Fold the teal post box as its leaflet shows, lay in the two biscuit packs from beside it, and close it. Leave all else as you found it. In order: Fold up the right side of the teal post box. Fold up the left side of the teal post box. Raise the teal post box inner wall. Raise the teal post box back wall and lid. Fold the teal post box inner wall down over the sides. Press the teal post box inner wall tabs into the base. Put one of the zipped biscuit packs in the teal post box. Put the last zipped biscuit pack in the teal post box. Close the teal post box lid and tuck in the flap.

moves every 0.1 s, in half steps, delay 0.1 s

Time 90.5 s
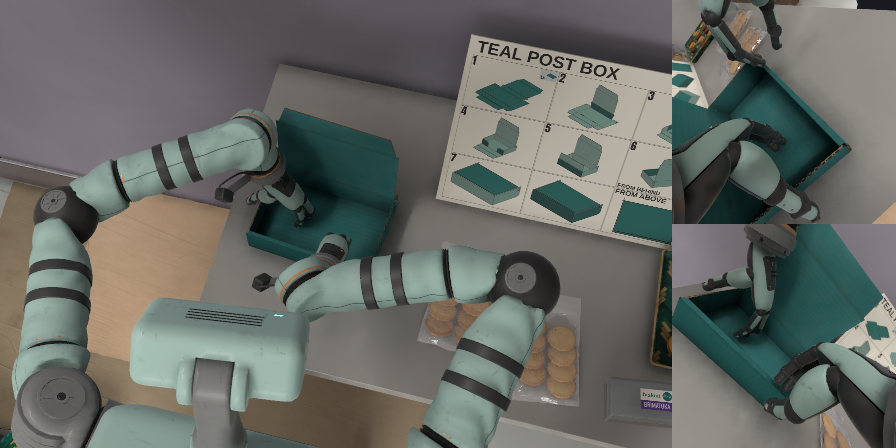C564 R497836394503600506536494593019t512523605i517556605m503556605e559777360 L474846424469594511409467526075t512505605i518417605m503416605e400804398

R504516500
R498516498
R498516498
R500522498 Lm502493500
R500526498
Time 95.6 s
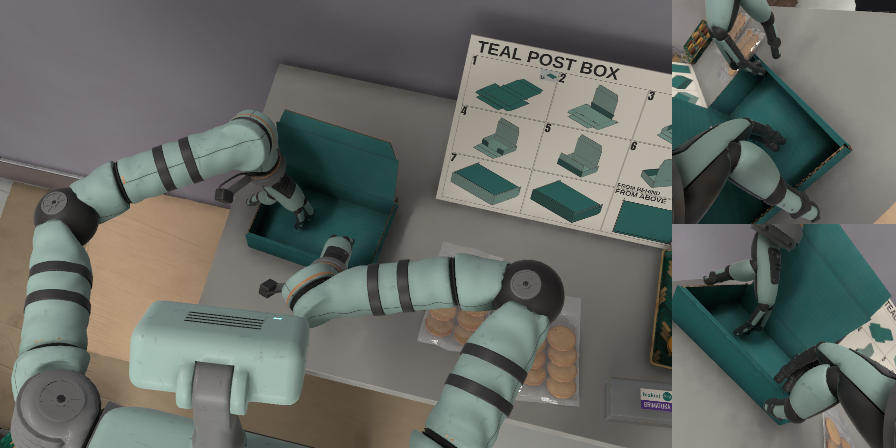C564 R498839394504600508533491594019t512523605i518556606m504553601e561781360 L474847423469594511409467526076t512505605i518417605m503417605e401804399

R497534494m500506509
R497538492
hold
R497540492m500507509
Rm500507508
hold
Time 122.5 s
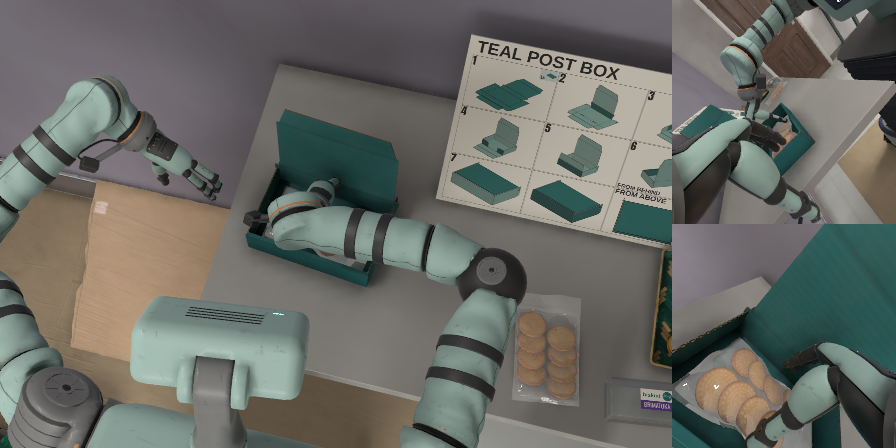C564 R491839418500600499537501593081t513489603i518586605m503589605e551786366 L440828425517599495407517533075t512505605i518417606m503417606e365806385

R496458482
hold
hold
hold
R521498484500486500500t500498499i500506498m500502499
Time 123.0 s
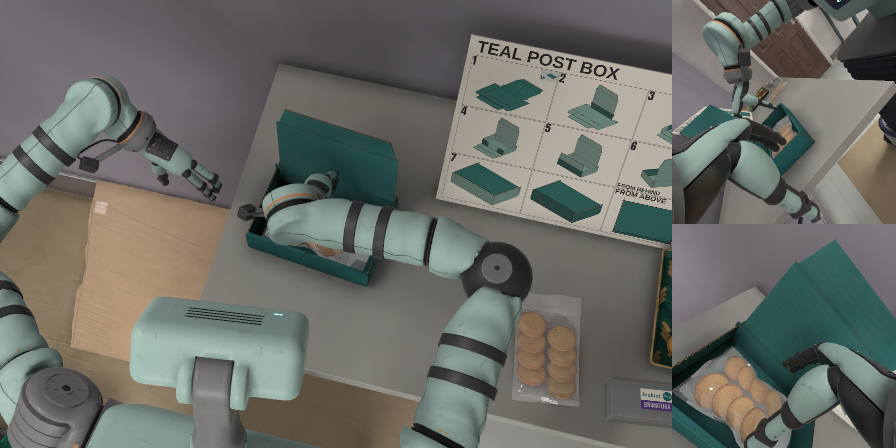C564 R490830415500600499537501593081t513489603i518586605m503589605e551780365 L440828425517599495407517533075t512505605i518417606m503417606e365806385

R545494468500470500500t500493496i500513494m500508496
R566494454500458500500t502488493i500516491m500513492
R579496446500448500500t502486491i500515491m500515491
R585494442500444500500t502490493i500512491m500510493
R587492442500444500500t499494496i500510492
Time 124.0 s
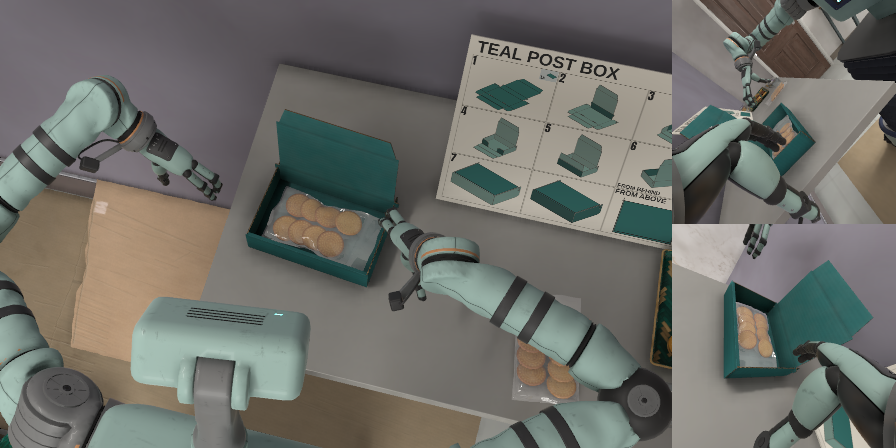C564 R526826390502600500455501589081t513472592i517607593m503606594e593786321 L440828425517598495407517533075t512505605i518417606m503417606e365806385

R594514455498446500500
R594518457498446500500
R592518455498446500500
R590518455498446500500
R584516458500448502500
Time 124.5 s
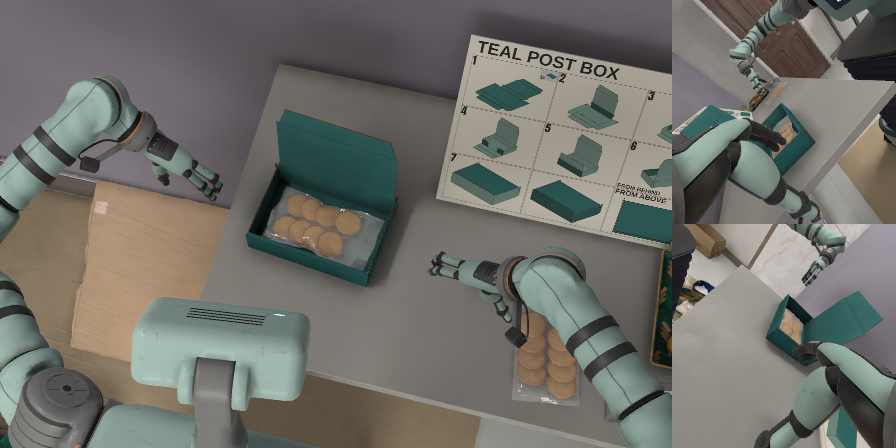C564 R552829377502600501416501555081t513473592i517606593m503606594e597781298 L440828425517599495407517533075t512505605i518417606m503417606e365806385

R563514468500460500500
R540512478498474500500
R530512481498482500500
R528510481498484498500
R525510484498482498500e505520508
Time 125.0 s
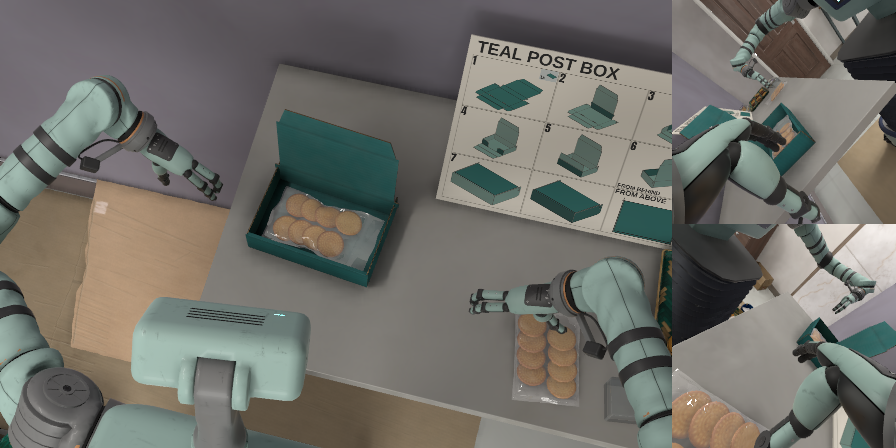C564 R568832369500600502403500524081t513473592i517606593m503606594e597780294 L440828425516599495407517533075t512505605i518417606m503417606e365806385

R528518481500484498500e508544501
R544542472500492500500e507538487
R551560467
R540550474
R523534484
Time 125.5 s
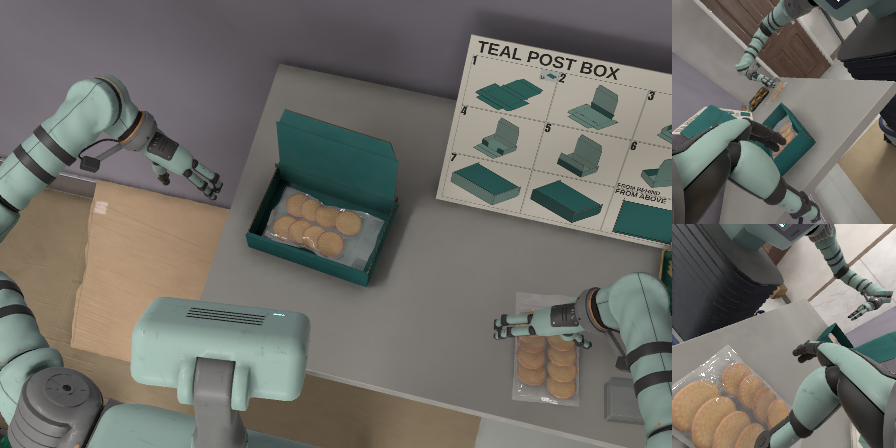C564 R578841363500600501401500513081t513473592i517606593m503606594e598785291 L441827425516599495407517533075t512505605i518417606m503417606e365805385

R507516493
hold
hold
R500500496
R500506498t500502502i500497503m500497503
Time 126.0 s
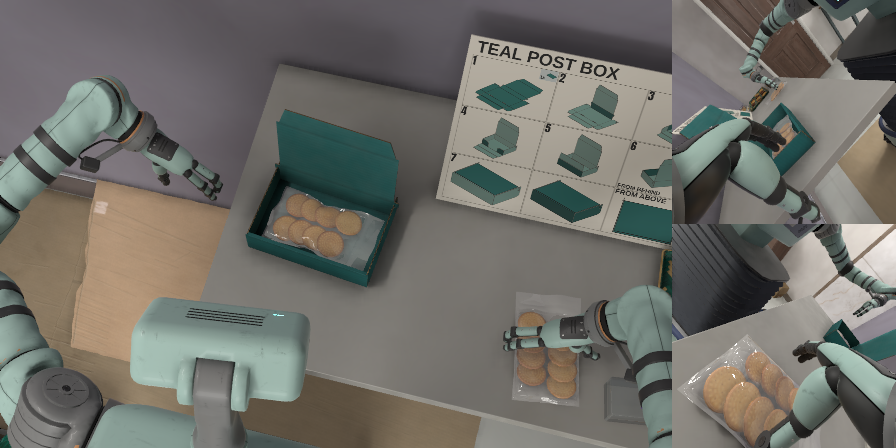C564 R581845361500600501401500513081t513473592i517606593m503606594e598786291 L441828425516599495407517533075t512505605i518417606m503417606e365805385

R499524506500496500500t500507505i500491506m500491506
R499536512500492500500t500510507i500487508m500488508
R499526508t500509506i500487508m500487507
Rt500507504i500489506m500488505
Ri500489504m500488503
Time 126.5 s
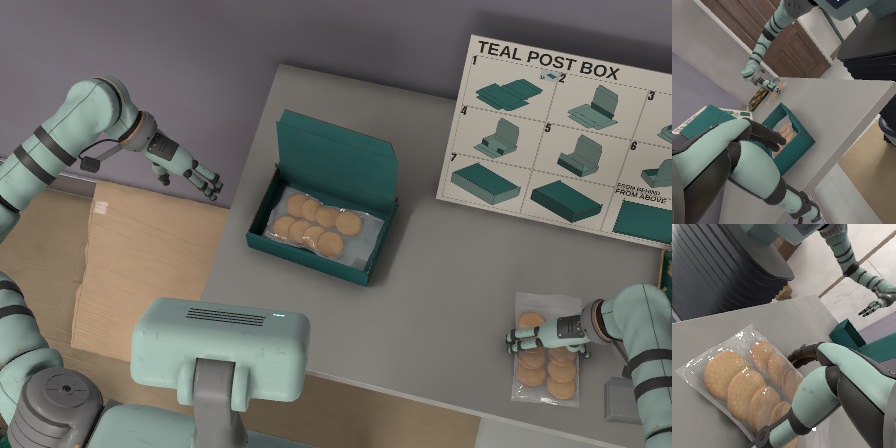C564 R582851363500600501400500510081t513481599i517595601m503595602e599793293 L441828425516599495407517533075t512505605i518417606m503417606e365805385

Rt500505502i500488502m500489502
R500504498500500498500t500506503m500490501
Rt500507503i500493500
Rt500510503i500495501m500492501
Rt500511502
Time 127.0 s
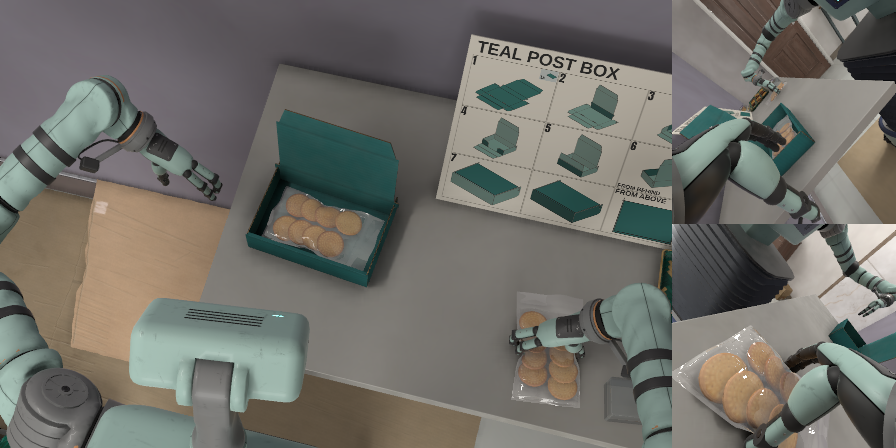C564 R581850363500600501400500510081t513488603i517581605m503586604e599793293 L440828425516599495407517533075t512505605i518417606m503417606e365805385

Rm500493501
Rt500506500m500493501
Rt500502500i500499500m500498501
Rt500507501i500495500m500496501
Rt500512502i500491501m500493501
Rt500516501i500489501m500492501
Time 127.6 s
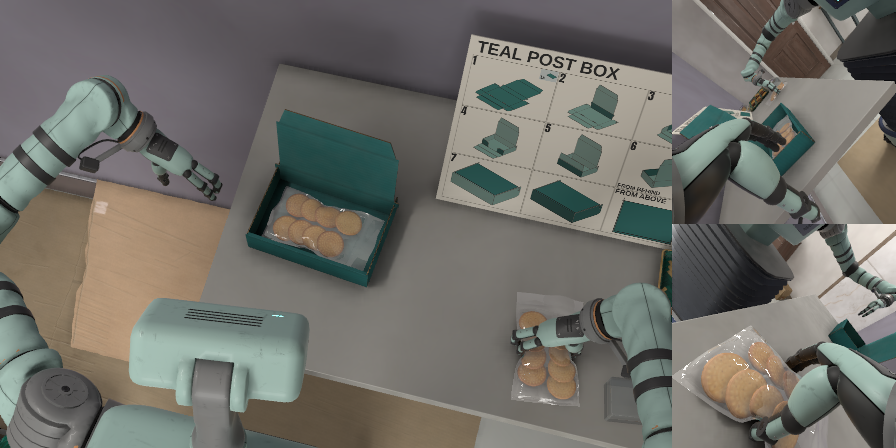C564 R581850363500600501400500510070t513498604i517578605m503584605e599792293 L440828425516599495407517533075t512505605i518417606m503417606e365805385

hold
Ri500493500m500495500
Rt501510499i500493499m500495499
Rt501506499i500495499
Rt500504499m500497500
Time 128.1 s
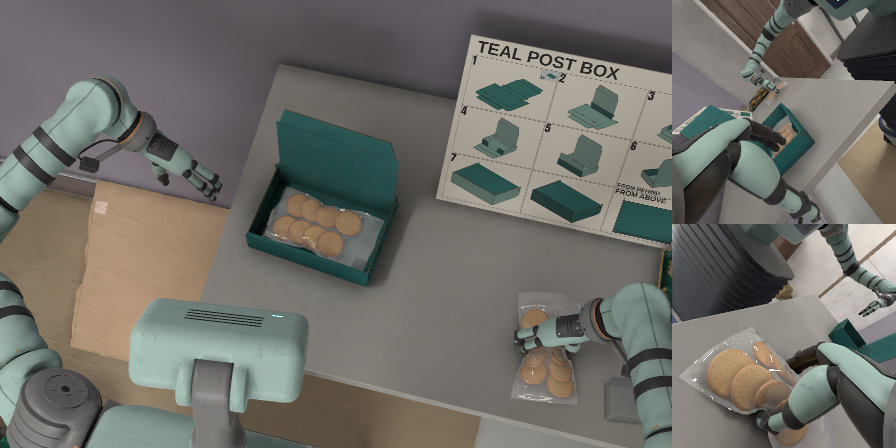C564 R581850363501600501400501510052t513508605i517571606m504576605e599792293 L440828425516599495407517533075t512505605i518417606m503417606e365805385

Rt500504500i501496500m500496501
Rt500502500
R500506496i501497500m500497500
R502500496t500501500
R502492498i500499500
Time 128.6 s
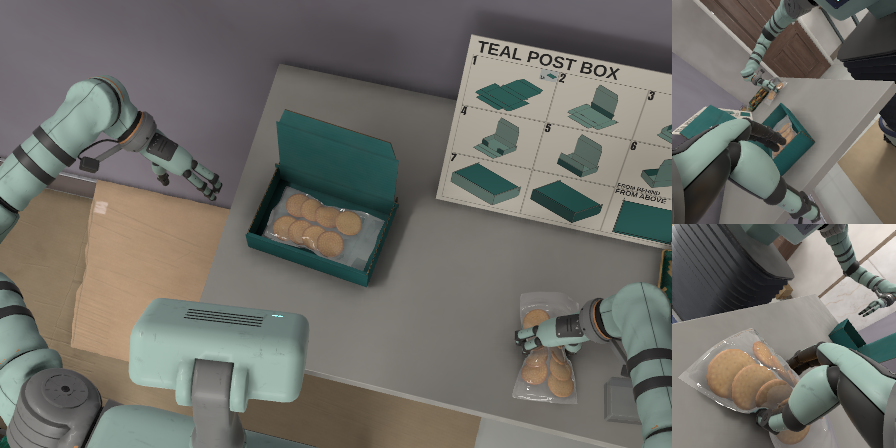C564 R581850363501600501400501510048t513509605i518567605m504573605e599792293 L440828425516599495407517533075t512505605i518417606m503417606e365805385

R502482498m500498500
R500472496
R498468496
R498464498e500500500
R500460498e502518500
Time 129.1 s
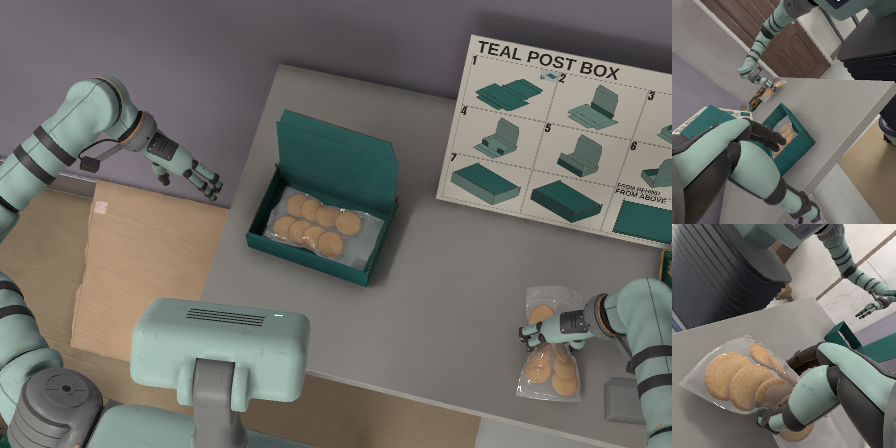C564 R582844363501600501400501510046t513510605i518567605m504570605e598789293 L440828425516599495407517533075t512505605i518417606m503417606e365805385

R500464496e504530500
R500480496e502526504
hold
hold
hold
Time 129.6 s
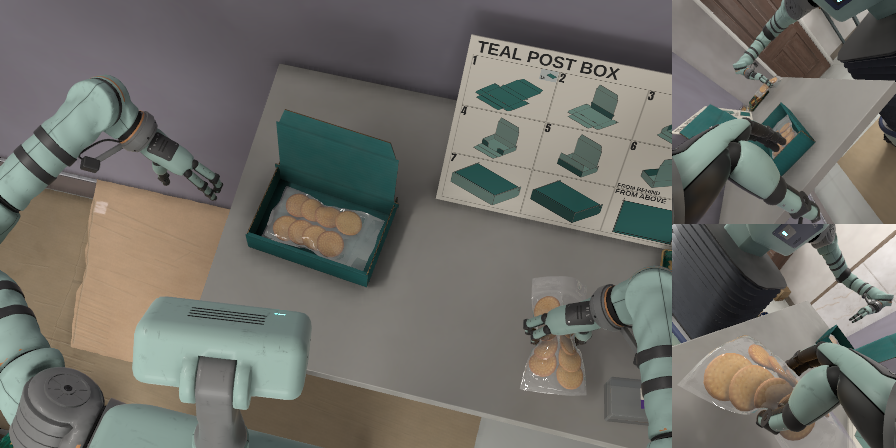C564 R582836363501600501400501510046t513510605i518567605m504570605e598793292 L441828425516599495407517533075t512505605i518417606m503417606e365806385

hold
hold
R498504496
hold
hold
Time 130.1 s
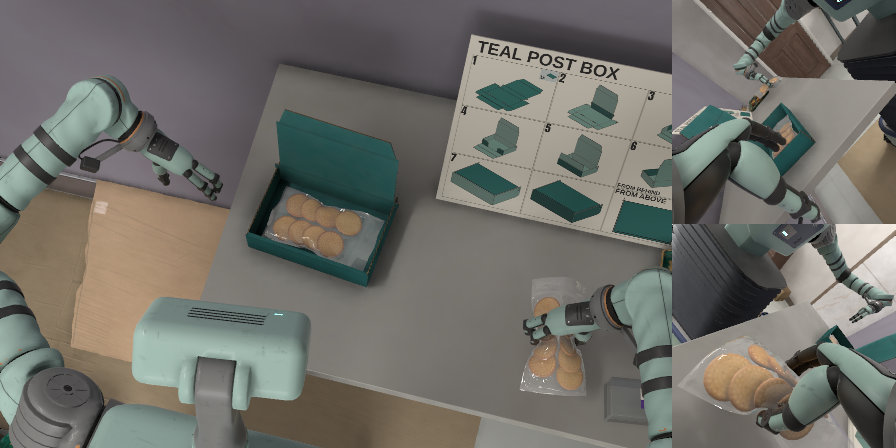C564 R582837363501600501400501510046t513510605i518567605m504570605e599793292 L441828425516599495407517533075t512505605i518417606m503417606e365806385

R498502496
hold
R498494496e501510506
R498484496e501522508
R488478501500506500500e501518508
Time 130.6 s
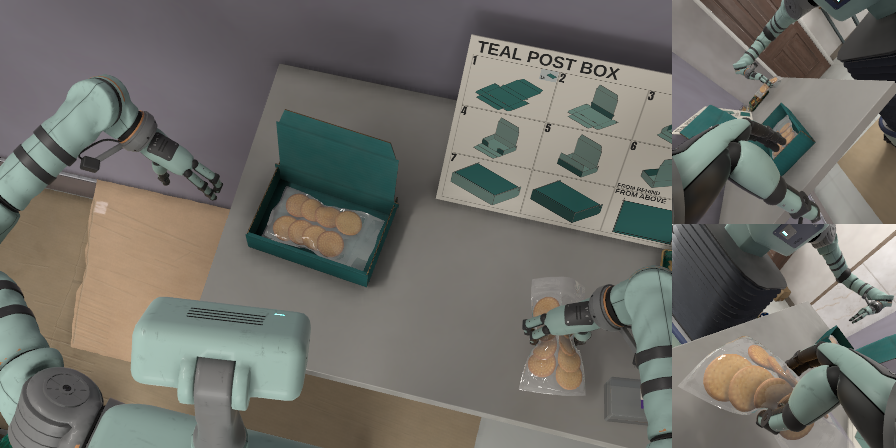C564 R581835363501600501400501510046t513510605i518567605m504570605e599793292 L441828425516599495407517533075t512505605i518417606m503417606e365805385

R473476509500514500500
R454478520500530500500
R439482532500550500500
R431488533502562500500
R427488533502566500500
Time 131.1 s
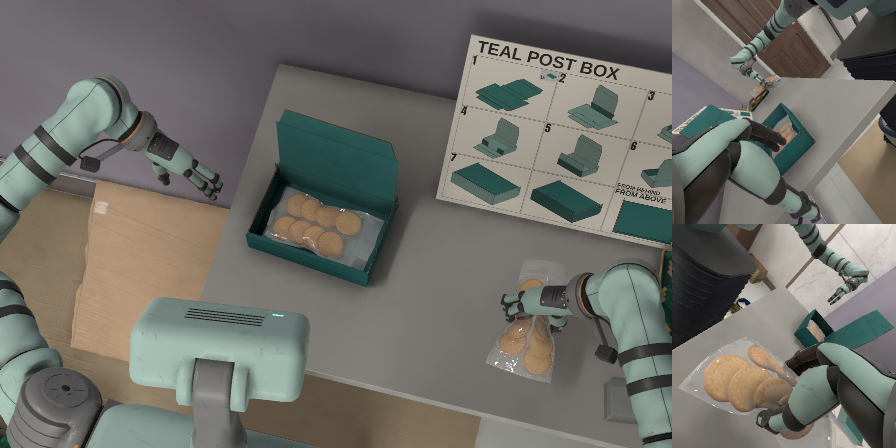C564 R570830369502600500408502538046t513510605i518567605m504570605e598793291 L440828425516599495407517533075t512505605i518417606m503417606e365805385

R425492535502566502500
R425492539502566502500
R426492541502566502500
R426492541502566502500
R426492541502566500500
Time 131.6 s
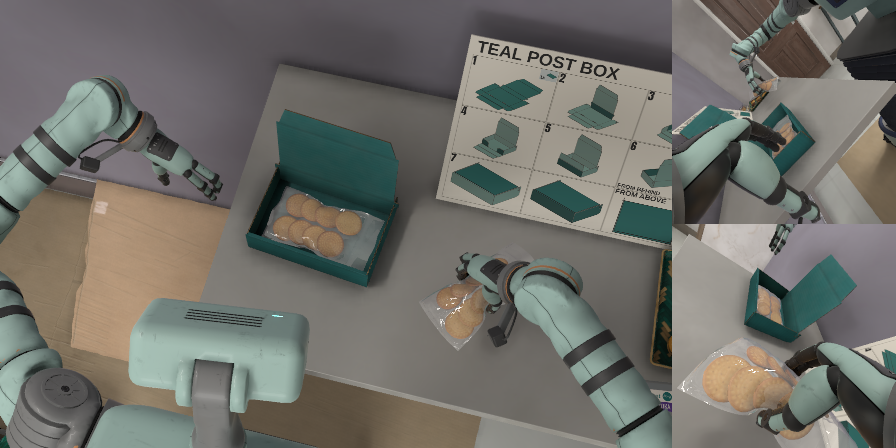C564 R550827380502600498448503586046t513510605i518567605m504570605e598789296 L440828425516599495407517533075t512505605i518417606m503417606e365805385

R425492539504566500500
R420496544504558500500
R412500550504544500500
R407502555504536500500
R405502555502532500500
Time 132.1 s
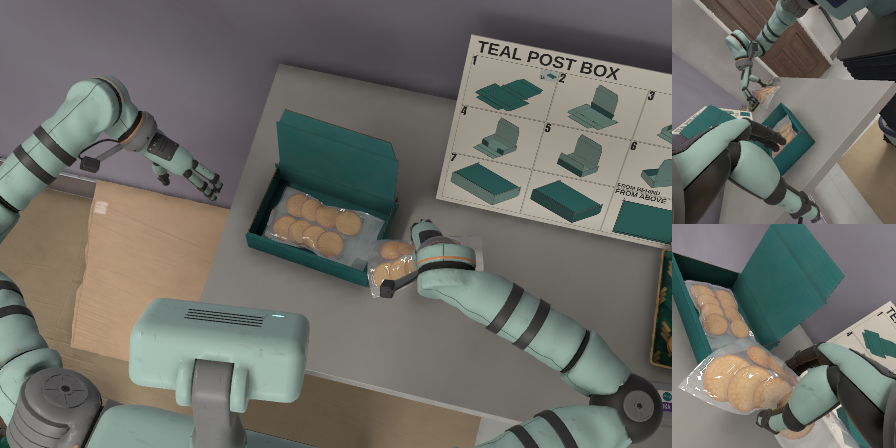C564 R528826394501600498498502600046t513510605i518567605m504570605e592796326 L440828425516599495407517533075t512505605i518417606m503417606e365805385

R405502557502530500500e413498619
R407502557502530498500e405492605
R409502557502530498500
R409500555502528500500
R418520546502524500500
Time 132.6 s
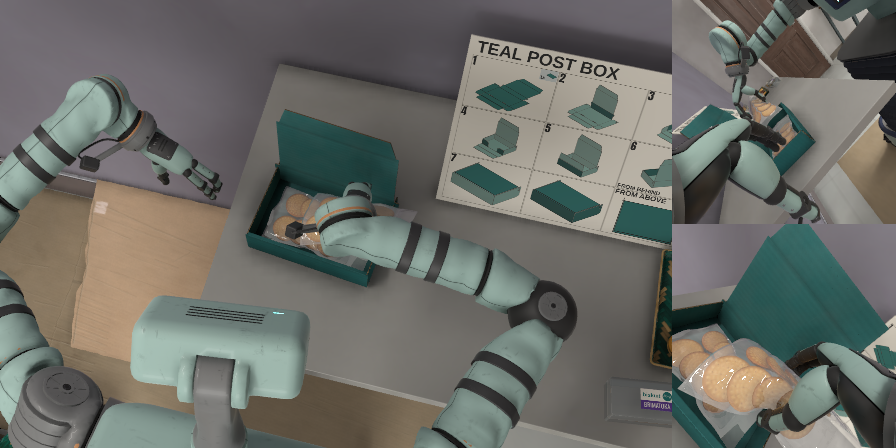C564 R502827411501600498527502596046t513510605i518567605m504570605e568794357 L440828425516599495407517533075t512505605i518417606m503417606e365805385

R435548534502516500500
R460560520502508500500
R484556505
R500548498
R502540496
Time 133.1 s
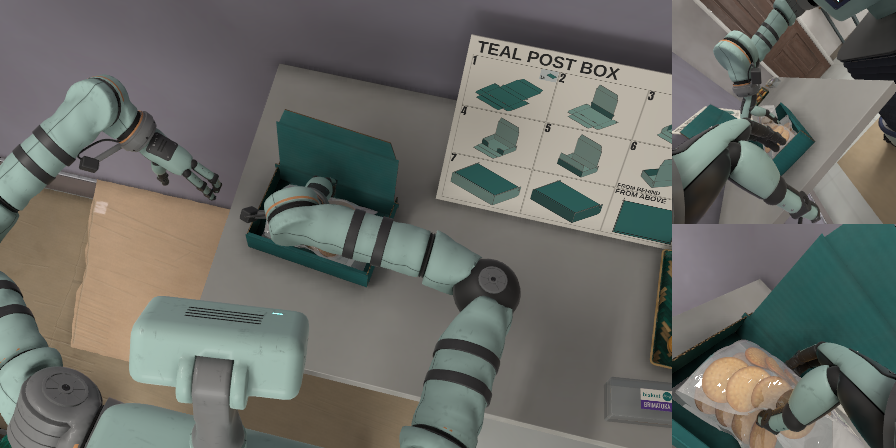C564 R490839418501600498538501593046t513510605i518567605m504570605e551798366 L440828425516599495407517533075t512505605i518417606m503417606e365806385

R502534496
R500524498
R500514498
hold
hold
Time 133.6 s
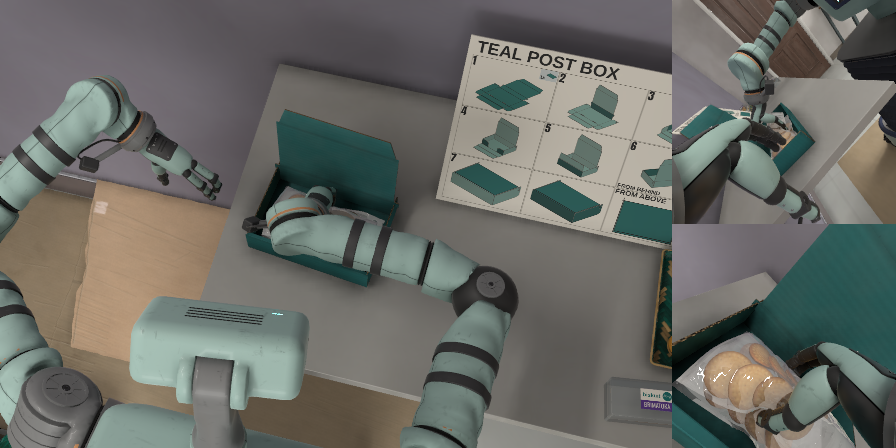C564 R490846418501600499537501593046t513510605i518567605m504570605e551803366 L440828425517599495407517533075t512505605i518417606m503417606e365806385

hold
hold
R502500498
R504500498
hold
R502500498
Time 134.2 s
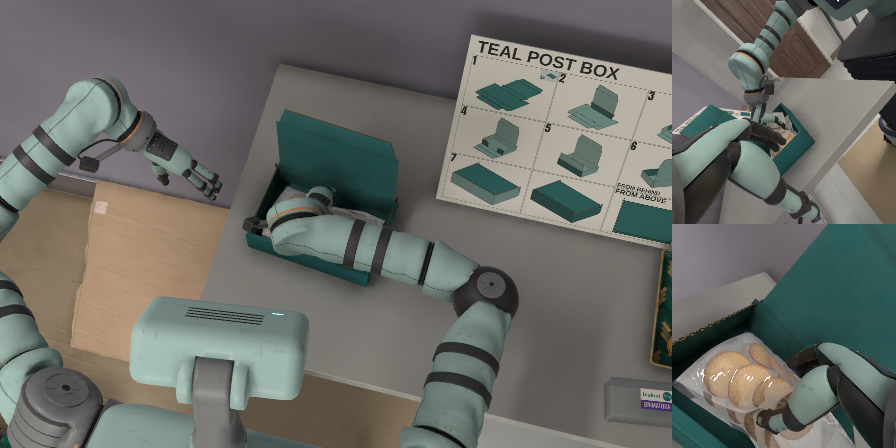C564 R490846418501600499537501593046t513510605i518567605m504570605e551803366 L440828425517599495407517533075t512505605i518417606m503417606e365806385

hold
hold
hold
Rt500500499
Rt500495501i500506501m500505501
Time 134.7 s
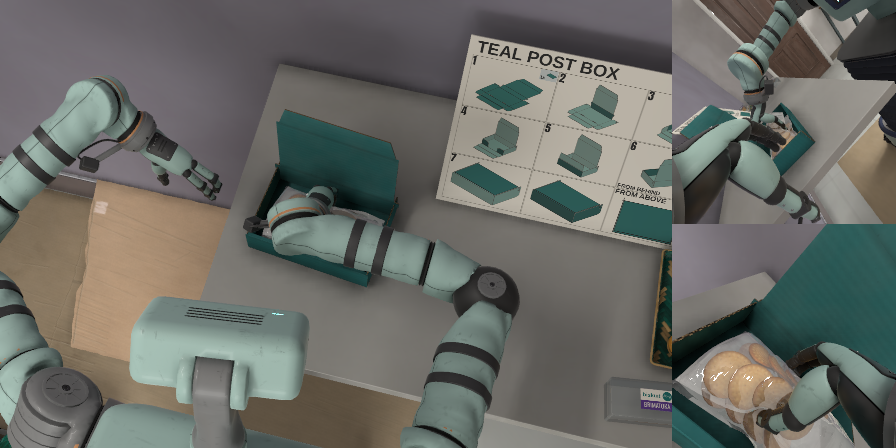C564 R491845418501600499537501593046t513510605i518567605m504570605e551803366 L440828425517599495407517533075t512505605i518417606m503417606e365806385

Rt500486500i500515501m500514501
Rt500482499i500518500m500518500
Rt500485498i500516498m500514499
Rt500492498
hold
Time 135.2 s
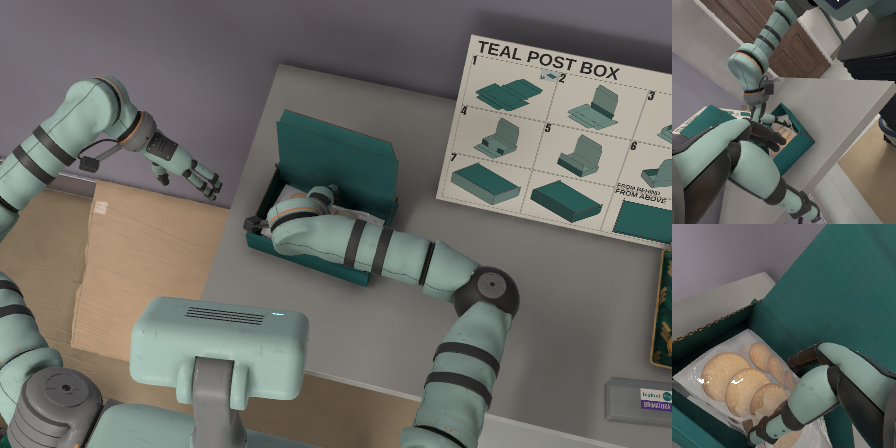C564 R491845418501600499537501593081t512492604i518585605m504587606e551803366 L440828425517599495407517533075t512505605i518417606m503417606e365806385

hold
hold
hold
hold
hold
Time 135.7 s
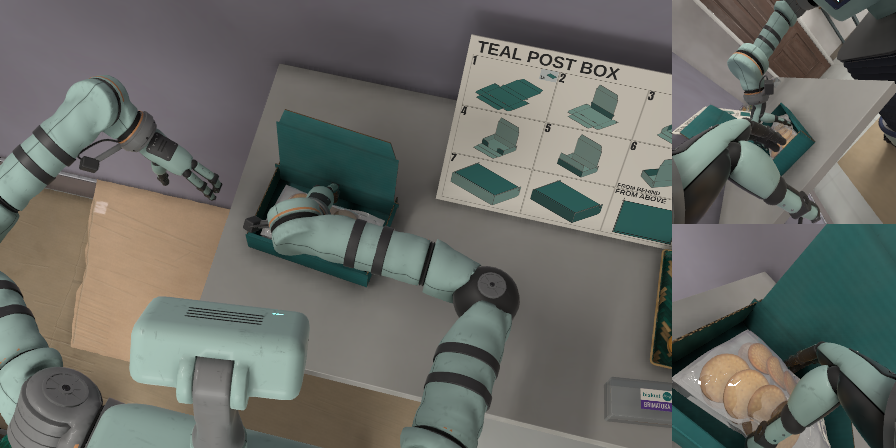C564 R491845418501600499537501593081t512490603i518588605m504589605e551803366 L440828425517599495407517533075t512505605i518417606m503417606e365806385

hold
hold
hold
hold
hold
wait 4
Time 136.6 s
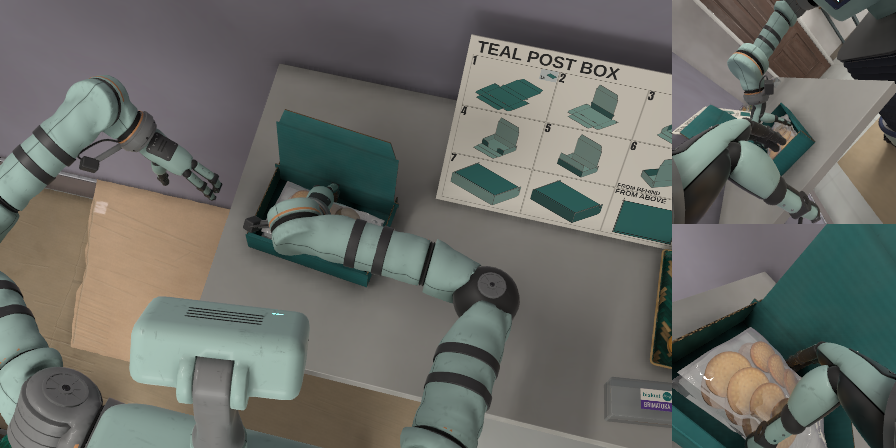C564 R491845418501600499537501593081t512490603i518588605m504589605e551803366 L440828425517599495407517533075t512505605i518417606m503417606e365806385

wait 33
R502498498
R500488498
R500474498
R500458498
R499444494e498470502
R497434484
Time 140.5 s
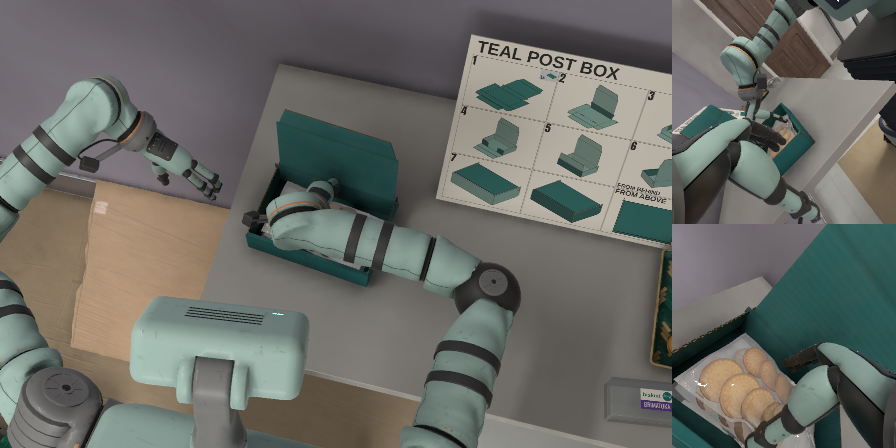C564 R491840418501600499537501593081t512490603i518588605m504589605e551799366 L440828425517599495407517533075t512505605i518417606m503417606e365806385

R494434476
R496460482
hold
hold
R500502498
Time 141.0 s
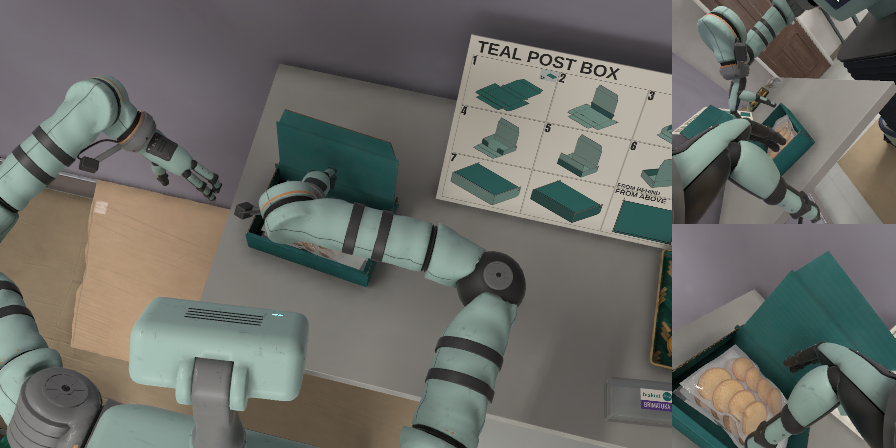C564 R489827415501600499537501593081t512490603i518588605m504589605e551790366 L440828425517598495407517533075t512505605i518417606m503417606e365806385

hold
hold
hold
hold
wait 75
R497482492
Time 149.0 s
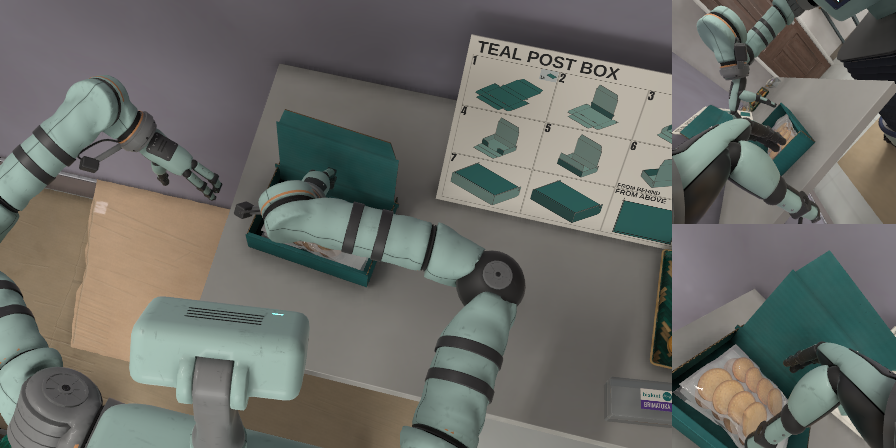C564 R489827415501600499537501593081t512490603i518588605m504589605e551790366 L440828425517599495407517533075t512505605i518417606m503417606e365805385

R495464488502496500500
R498454482508486499500
R504446480514476497500
R505436487520466496500e527502487
R502426502522460496500e525514490 L503502494
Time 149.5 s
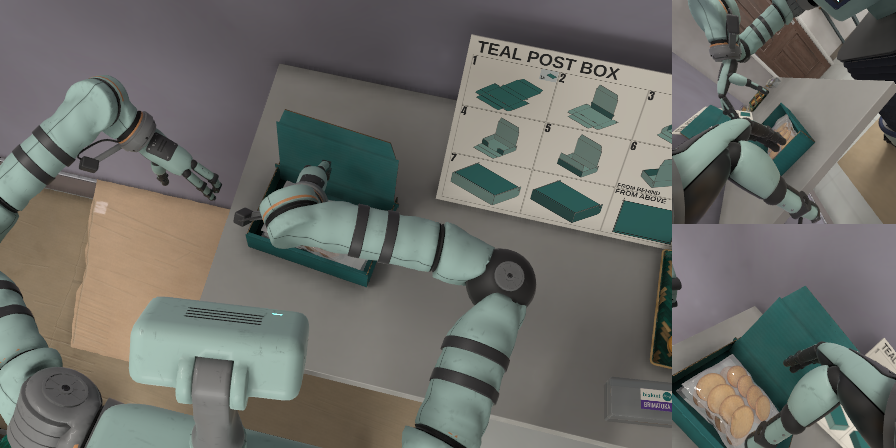C564 R489815412502600507524493597081t512490603i518588605m504589605e553785365 L440828425517598495407517533075t512505605i518417606m503417606e365805385

R498426526520464498500 L512512477504502498500
R495430551518470500500 L520524456510506495500
R492432561518472500500 L528534437515510493500
R492436563516472501500 L535540424517512490500
R500446568514478501500 L545538425513510493500
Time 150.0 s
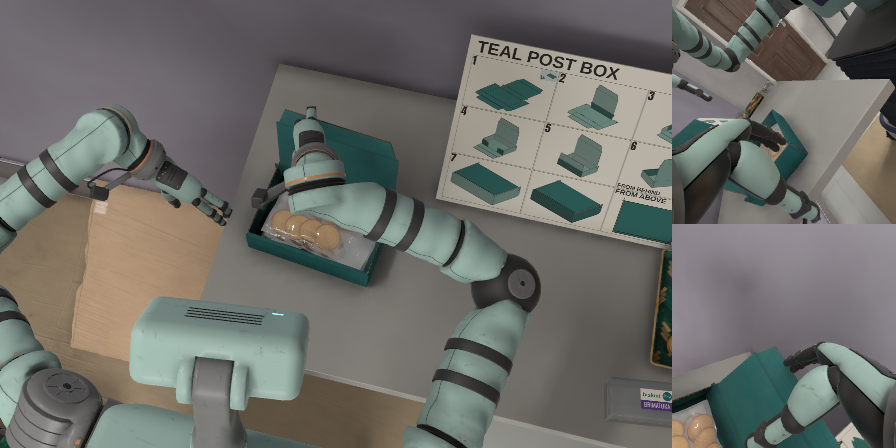C564 R487795424499597524493476597081t512490603i518588605m504589605e555787364 L445834415521598503410518540075t512505605i518417606m503417606e362809381

R513458577514486501500 L558534436509508493500
R524472582510494503500 L572532455506506495500
R532488581508498503500 L584528472
R532514579 L590526479
R526538568 L587524484
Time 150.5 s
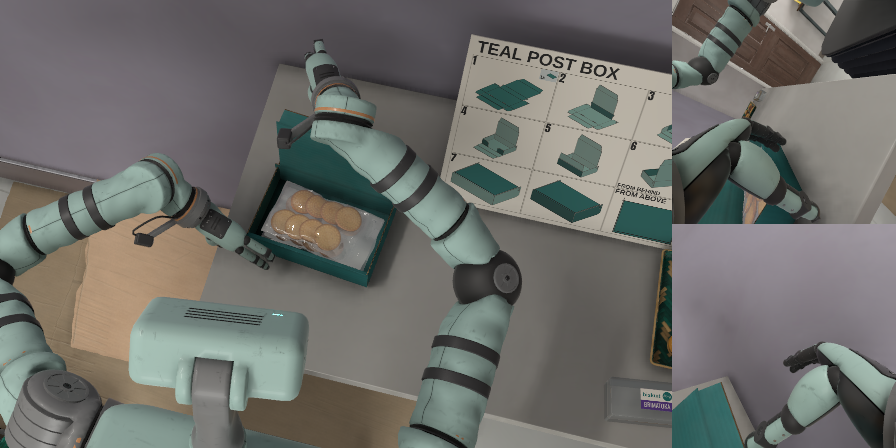C564 R492786446495595532484468593081t512489603i518588605m504589605e549788366 L464842402524597508413518545075t512505605i518417606m503417606e367819383

R513542531 L562518494
R499536492 L536510503
R489522465 L516504502
R481510450 L506502499
R481506444
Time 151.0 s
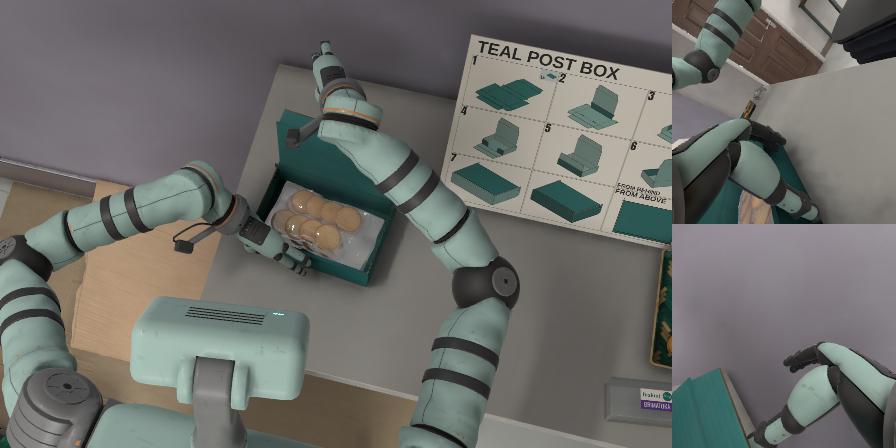C564 R493794448495594533484466593081t512490603i518588605m504589605e549793367 L477846401525597508413519545075t512505605i518417606m503417606e379823388

R480510442
R480516442
R482522441
R480528442
R479534444
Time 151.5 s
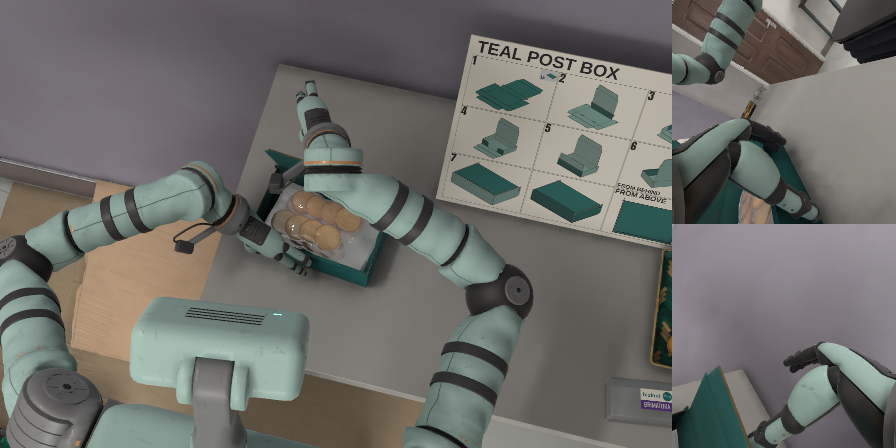C564 R488798432495594534484466593081t512490603i518588605m504589605e554796365 L477846401525597508413519545075t512505605i518417606m503417606e379824388

R481538448t501499500
R485542451 L496500498
R488546455 L471492495
R488544459 L441482495
R491534471 L417472512492494503500
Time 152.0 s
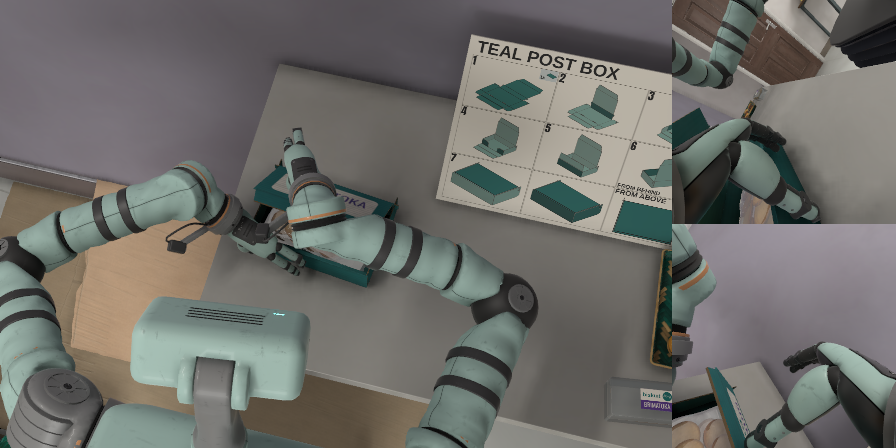C564 R483809419495594533484466593081t513490603i518588605m504589605e557802363 L472844401525597508413519545075t512505605i518417606m503417606e377823387

R492522483t500499499 L404464531484490505500
R495518486 L406464549478488506500
R497518488 L421466562476486506500
R497518490 L463472580484486503500
R497518488t501501500 L505480598494488501500
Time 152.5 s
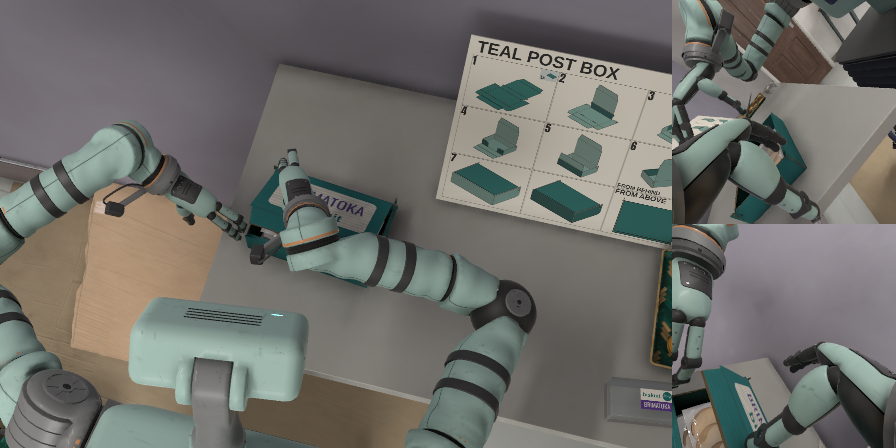C564 R481815415495594533484467593081t513489602i518588605m504589605e557806362 L449835413521598495408521533075t512505605i518417606m503417606e363812382

R499520488t501502500 L530486608498488498500
R499520490t501503500 L546490606500488496500
R497518490t501503501 L567492588503492494500
R497518488t501503501 L587494566507498493500
R497518488t501503501 L603496547509502491500
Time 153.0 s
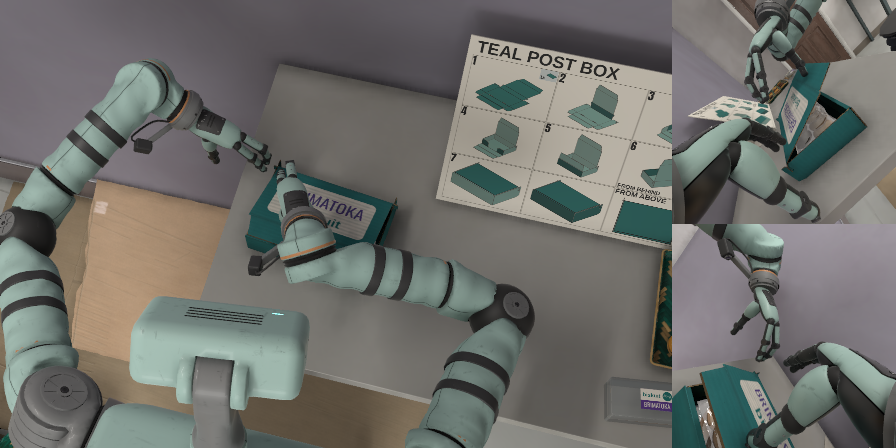C564 R480820413495594533484467593081t513493603i518588605m504589605e557809362 L462831440525597494407526525075t512505605i518417606m503417606e384810393

R497520490 L613502532511506491500
R497522492 L616510513511510489500
R497522492t500499499 L612516494511514489500
R497522492 L603524468513518489500
R497520492 L590530449513520489500e551520491
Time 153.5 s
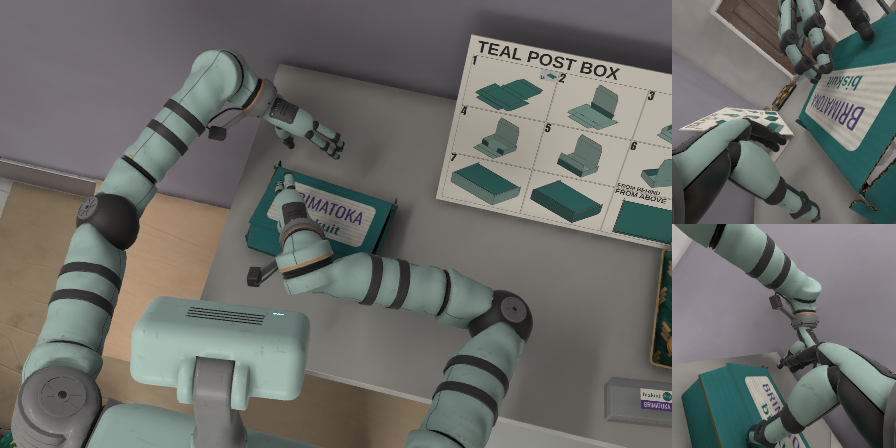C564 R479825411495594533484467593081t514495603i518588605m504589605e557813361 L492833445534594498413533537075t512505605i518417606m503417606e414809398

Rt500499500 L558526450509514491500e522522494
R500504498 L525518462
L506510477
hold
hold
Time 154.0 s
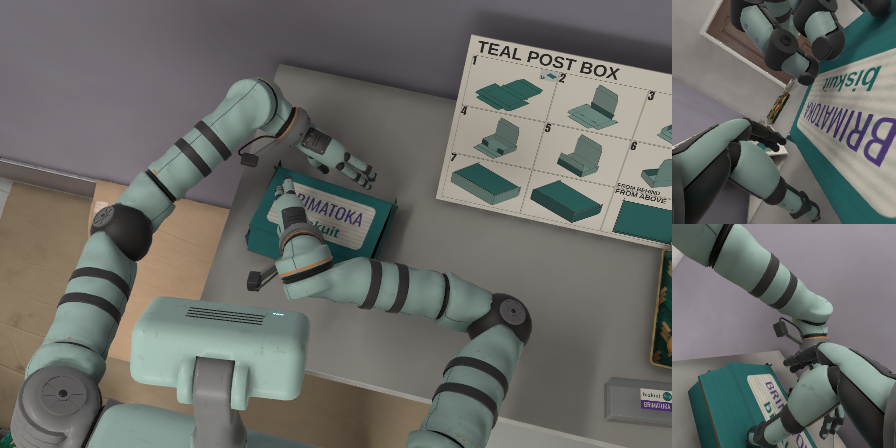C564 R479827410495594533484467593081t514494603i518588605m504589605e557815361 L503838436539592500418535545075t512505605i518417606m503417606e418815396

hold
Rt499500500
hold
R498506496 L497504494500502500500
R493516493 L493510487
R493520491 L492512483
R495516490 L495512488
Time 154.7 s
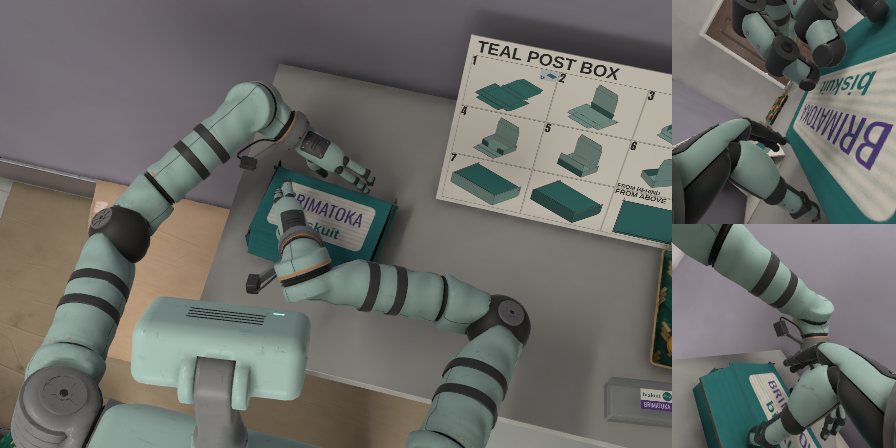C564 R479829410495594533484467593081t513495603i518588605m504589605e556816360 L503840434539592500418535546075t512505605i518417606m503417606e417816396

R495516486502500500500 L497512492
R495522484504500500500e500508496 L499508494
R496526482506500499500 L498506496
R496524482506500501500 L498504498
R497526484508500503500t501499500
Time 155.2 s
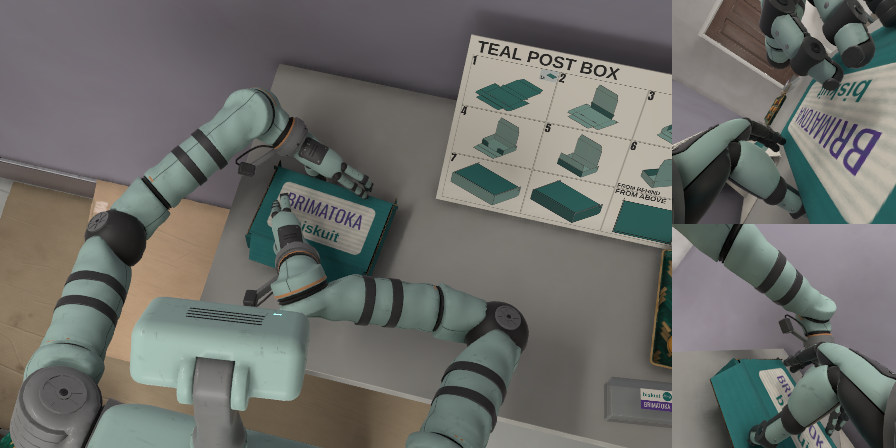C564 R477834406496593536484464592080t512496603i518588605m504589605e556819359 L502842433539592500418535546076t512505605i517416606m503417606e416818396

R499530488512500503500t502498500 Li500501500
R502524496512500501500 L500500498
R502514504 L500498498
R501504510500500500500 L500494498
R501498512496500498500 L500490498
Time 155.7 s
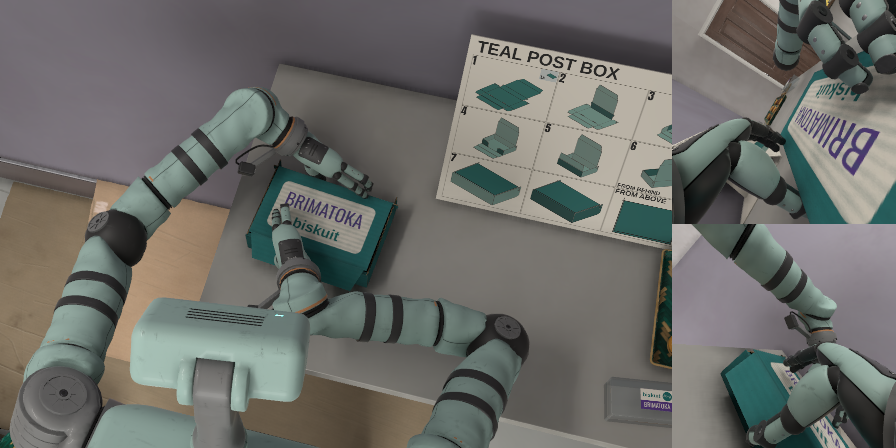C564 R477839405494590542485457589081t514494603i518588605m504589605e557824357 L502841433539592500418535546076t512505605i517417605m503417606e416818396

R501492512494500499500 L500490498t501500500i501501500
R503484512492500499500 L500492498
R503480510494500499500t498502500 L500494496
R505480512t497502500 Lt503499500i500499500
R505482514t496503500 Lt504499500
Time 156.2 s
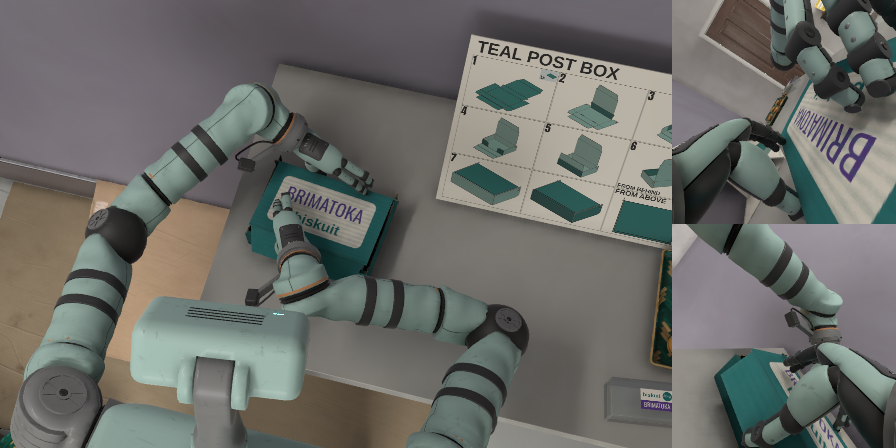C564 R478835408495593536484464592081t516491603i518588605m504589605e557820359 L502839433539592500419535546076t510505604i518417605m503417606e416816396

R505486514t495503500 L500500496
R505490514500500500500t496502500
R505492516498500500500
R505496516494500499500e503480506
R505500516490500499500
